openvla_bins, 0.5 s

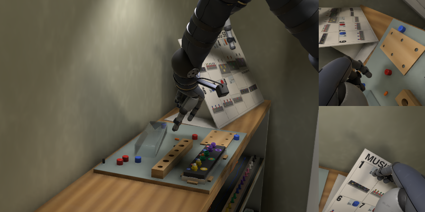R 170 -188 1407, -3 96 27, -74 -20 65, 96, tips 15 -12 123, 21 106 124, 4 106 125, -13 107 122, -28 104 102. L 66 42 1265, -32 84 45, -49 26 -83, 49, tips 15 -2 124, 15 -88 124, 7 -44 75, -10 -40 66, -21 -39 59. Camera 446, 3 -96 -27

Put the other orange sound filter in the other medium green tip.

128 128 128 128 128 128 255 128 128 128 128 128 128 128 128 128 128 128 128 128 128 128 120 138 140 102 125 86 71 129 117 117 128 135 119 128 128 127 128 128 128 128 128 128
